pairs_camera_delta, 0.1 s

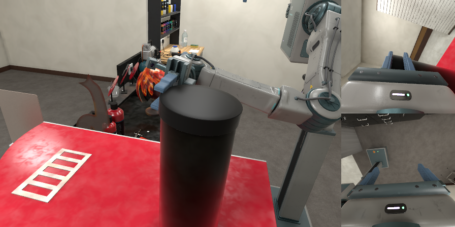R 484 -742 1529, -3 89 46, 25 -44 86, 110. L -23 -34 468, -35 41 -84, -21 84 50, 30. Camera 566, 3 -89 -46

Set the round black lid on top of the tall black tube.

R: position x=-1 y=+0 z=+0 | L: position x=-1 y=+12 z=+6 rotation rx=-0.9 ry=+1.6 rz=-2.0 grip=-5
